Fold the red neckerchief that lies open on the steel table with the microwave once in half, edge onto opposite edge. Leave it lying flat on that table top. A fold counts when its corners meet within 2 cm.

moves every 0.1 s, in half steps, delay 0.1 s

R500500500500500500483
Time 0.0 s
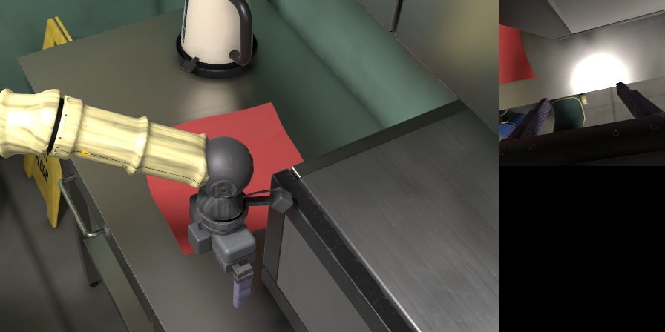C548 R496738412500600500549500413110e420661409

R490502514500502500500
R474508535500504500464
R462514556500504500500
R459518570500506500471
R464522578500508500500
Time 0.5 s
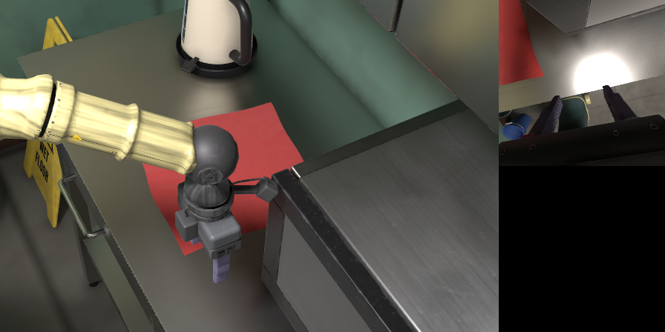C548 R489742425500600500545500411043e416656414

R470526585500508500481
R480526588500506500500
R490528586500506500500
R499526577500506500500
R505522562500506500500
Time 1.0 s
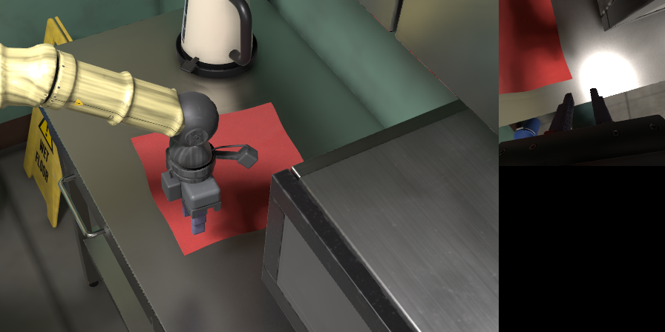C548 R485748445500600499540499409028e416657426

R504514541
hold
hold
hold
hold
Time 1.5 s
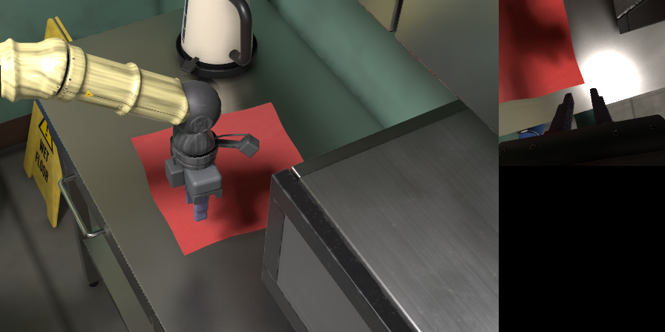C548 R485750451500600499539499408028e417659429

R501534504
R500570506
R500590506
R499586504
R497574503
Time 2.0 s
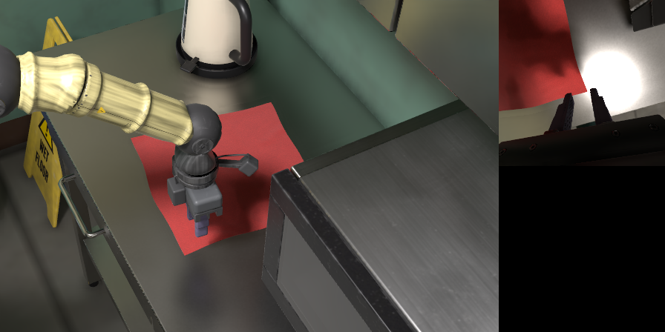C548 R486767452500600499539499408028e423667432

R499560503
R500540500
R500526500
R499520498
R500516500
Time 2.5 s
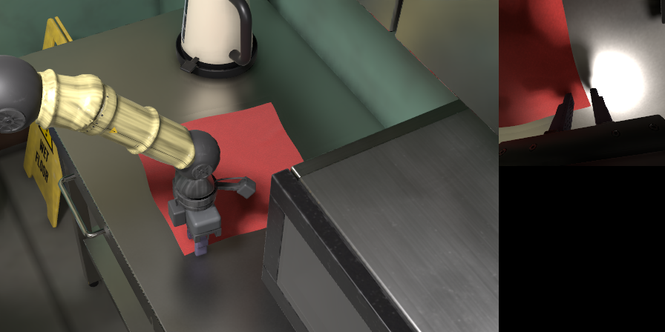C548 R486779452500600500539499408028e427672433

R500508500
R499506498
hold
hold
R499506498500502500493
R501504497500500500485
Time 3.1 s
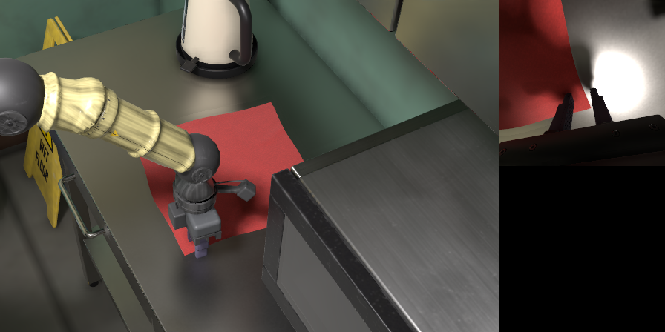C548 R486779452500600500539500408014e427672432

R501504496
R501504496498500501494
R502504493
R502504495500500500495
R502504495
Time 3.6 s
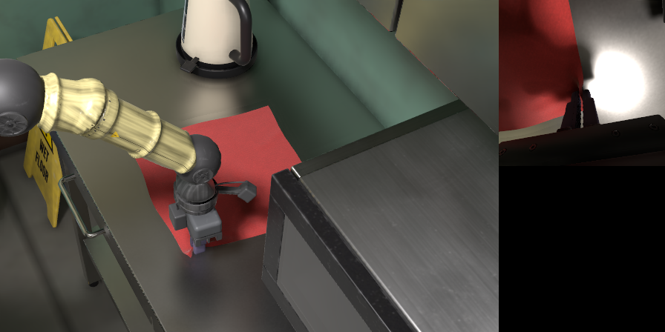C548 R486779451500600500539500408002e427673432

hold
R499504498
hold
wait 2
R496480518490496497500
R495458540483492493500
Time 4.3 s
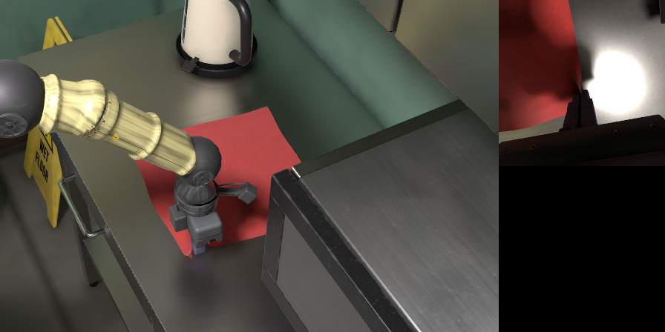C548 R486778452501600498540498408002e426672434

R496444561482494491500
R499444568482498491500
R502446571480500492500
R501450576480500492500
R500456578482500491500
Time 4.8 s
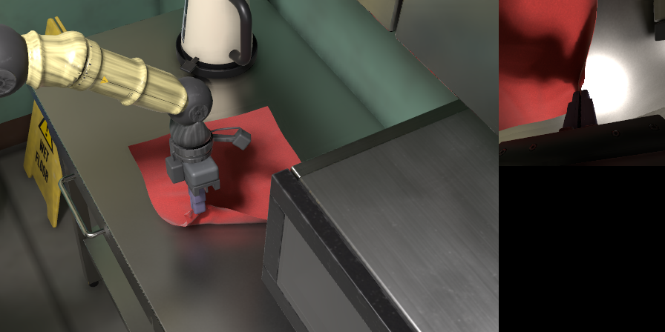C548 R486764468508598483541481411002e418670452

R499462577482500491500
R494472579482498491500
R485484584480498492500
R473500586477500489500
R462516585472500487500
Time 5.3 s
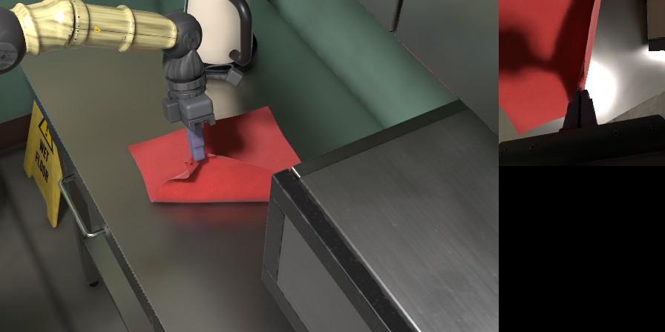C548 R483757490516593466540462416002e411680470

R452528580469500485500
R446536574470500487500
R441536555470500487500
R439532532472500487500
R443522501482500491500
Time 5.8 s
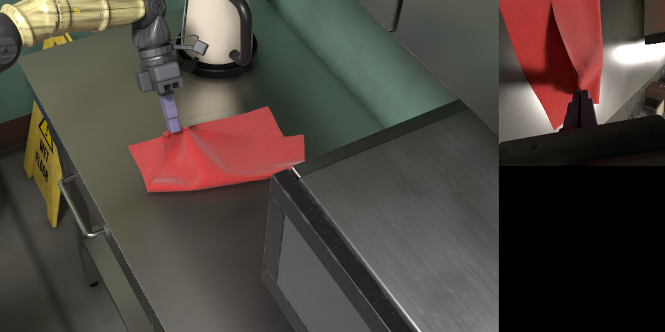C548 R469765509527577442533436430002e400698490

R450514479
R471506478500500500500
hold
R498500501
hold
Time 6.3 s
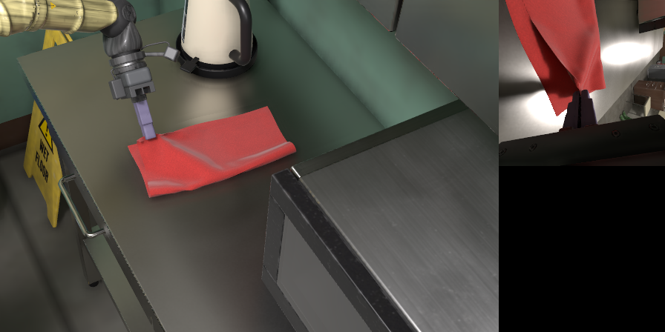C548 R461768507529573438531432434002e395692491

hold
hold
R494518508
R490534514
R489538512
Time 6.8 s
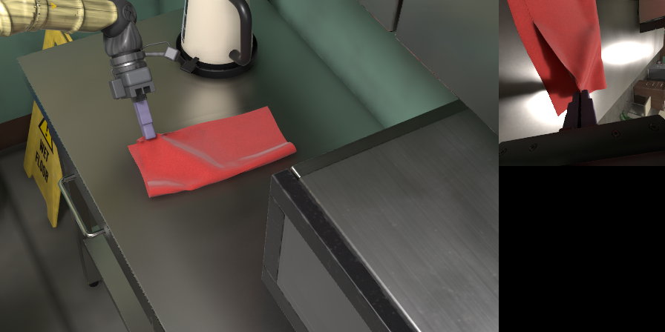C548 R460770508529573438531432434002e395695492

R488528508
R493516505
R499508504500500500510
R503500497
R504492492500502500524
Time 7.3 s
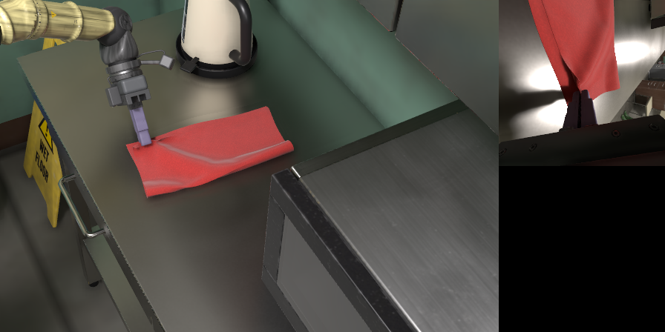C548 R458776510529573438531432434002e394698494

R504488494505502502500
R501490497513500506530
R496494501530500513500
R490500508545500520500
R489502510554500526500
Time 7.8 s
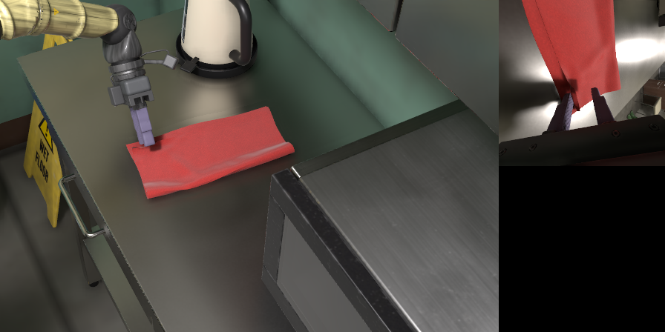C548 R458774509523584450535445424032e397687487

R488506513555500525500
R488506513553500524500
R488506513548500521500
R489508517533500516500
R488512519520500510500
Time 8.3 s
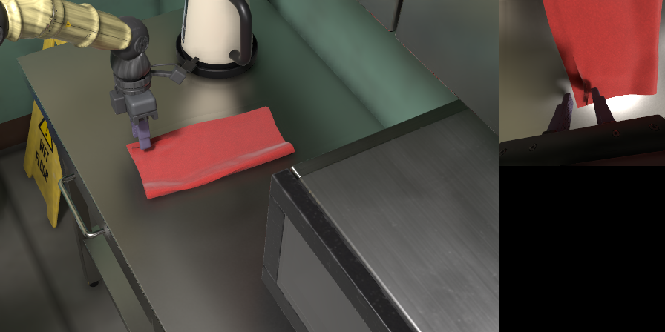C548 R455776513502600496542496409032e408674470

R489514517
R493512511
R494508508
R498506505
R499506503
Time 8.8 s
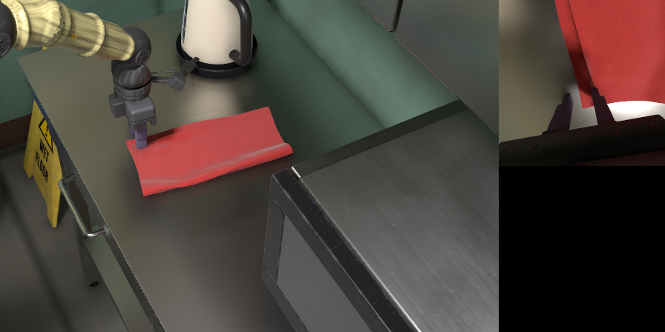C548 R453779516500600500542500409032e409675470

hold
hold
R500478500
R499448498
R501418496e489460474
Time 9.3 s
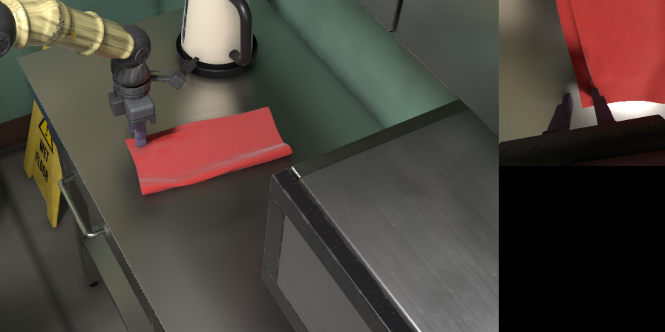C548 R453774516500600500542500409032e407673469

R501406491
R506416492
R504432494
R501462496
hold
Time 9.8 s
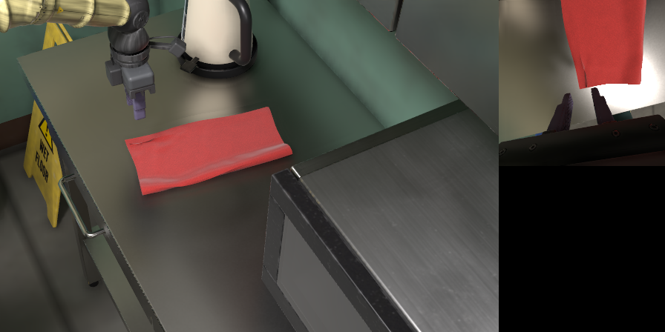C548 R454755515500600500542500409032e404664463

R500500500
hold
R501504496500502500488
R504532482505504502500
R506562468510508505493
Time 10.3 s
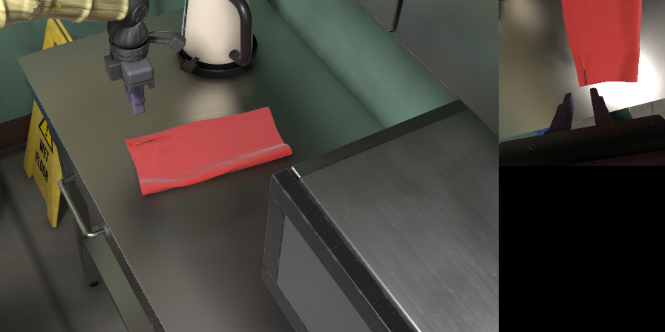C548 R454757513500600501541501409020e405664462

R506578464513510506500
R506576468512508504500
R503566480510506503500
R500552489
R499534496
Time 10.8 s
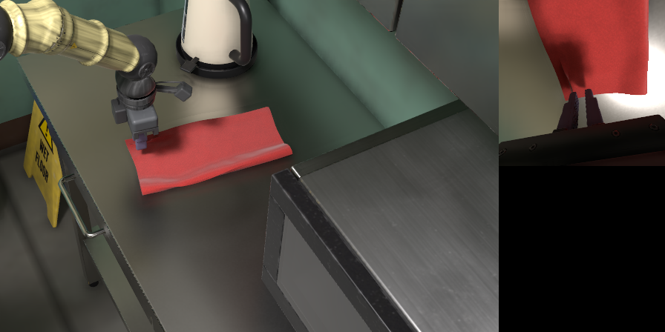C548 R455776506496599510535511407013e413669458

R499520498500500500505
R501510502497500499500
R498504505495500498508
R496504508495500498500
R492504507496500499508
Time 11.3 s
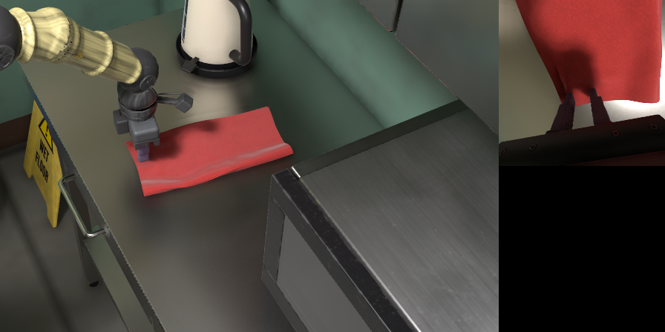C548 R455778507497600508535508407026e412671461

R494504508496500499500
R499504509495500498507
R499504509495500498500
R498506507493500498500
R498506505493500498500
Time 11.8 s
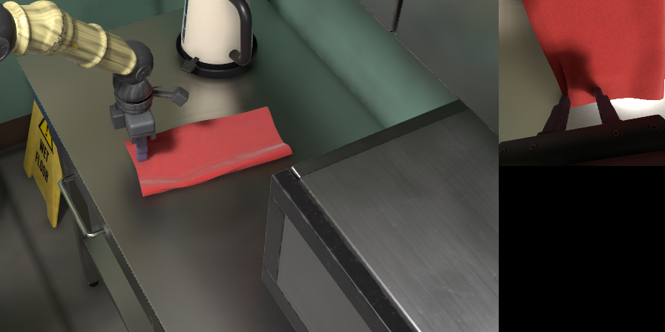C548 R454778509499600503535503406041e410672465

R499506503495500498500
hold
R497504503
hold
hold
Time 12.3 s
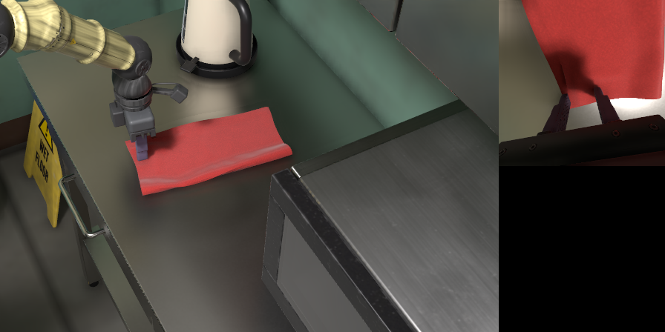C548 R454779510500600500535500406041e409673467

R498478501
R500448500
R501418497
R502406493
R503414490
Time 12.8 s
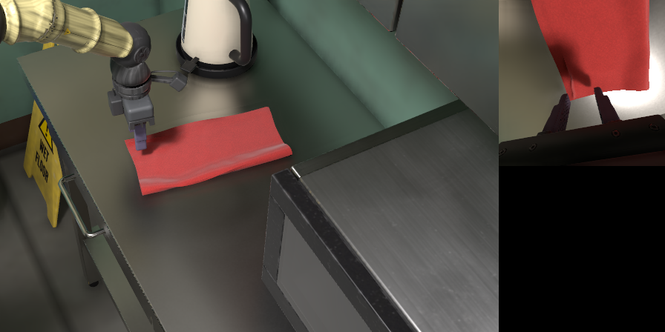C548 R454763509500600500535500406041e405665463

R503434490
R501462496
hold
hold
hold
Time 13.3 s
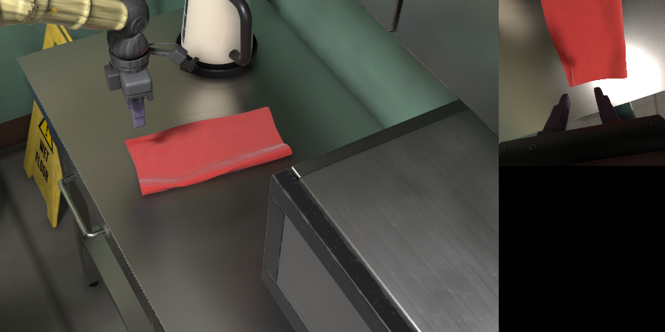C548 R454754508500600500535500406041e403661460

hold
R499498498
hold
hold
hold
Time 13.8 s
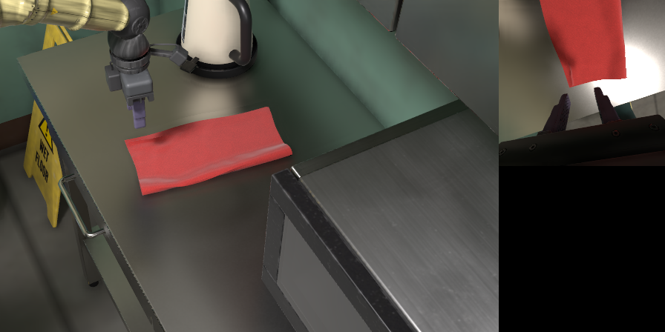C548 R455754507500600500535500406041e403661460

hold
R499500503
hold
hold
R501500497
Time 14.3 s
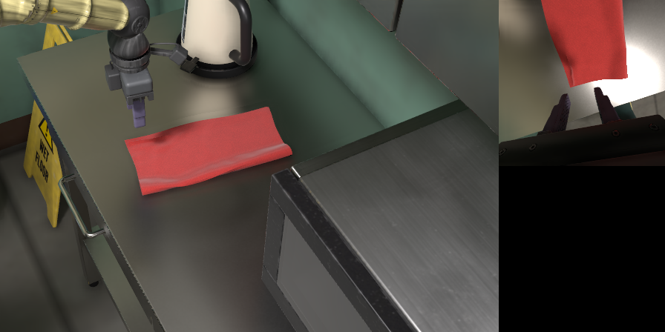C548 R454754508500600500535500406041e403661460

hold
hold
hold
hold
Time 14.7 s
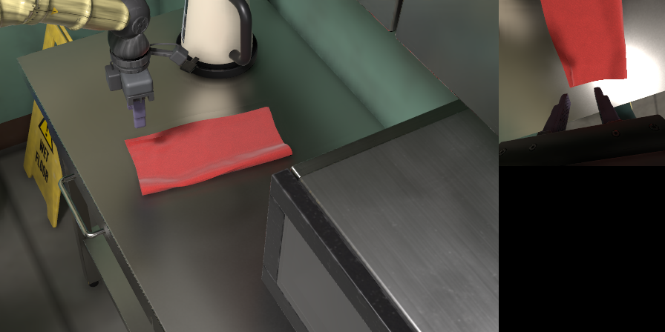C548 R455754508500600500535500406041e403661460

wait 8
R502500499
hold
R501498497
hold
hold
hold
hold
R496500501
done
